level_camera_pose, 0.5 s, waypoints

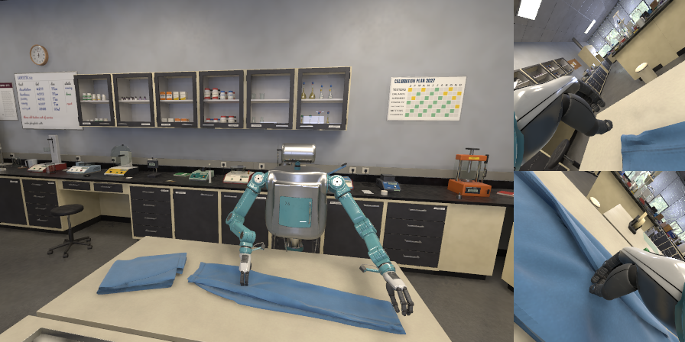R -44 758 1073, 0 100 0, -17 0 -99, 3, tips 15 38 125, 21 55 125, 4 56 125. L 561 679 809, 5 88 -48, -9 48 87, 30, tips 15 -24 124, 21 -69 125, 4 -69 125. Base. Camera 778, 0 18 98, 100 -1 0
R489689518500600500483500401003t500500500i500500500m500500500 L640670452505588452491548587030t500500500i500500500m500500500 B500500500

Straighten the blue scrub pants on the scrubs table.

R488689511500600500483500401003t500500499 L640670452505587452491549587029i500499500
